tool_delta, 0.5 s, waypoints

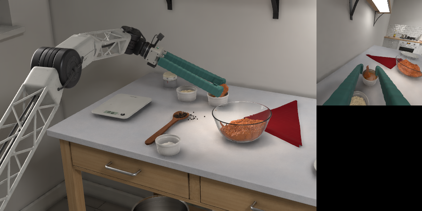R 202 756 1991, 87 46 -19, -22 0 -98, 65. Camera 830, -2 38 92, 100 5 0

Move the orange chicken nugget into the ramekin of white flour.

R509491512500500500500
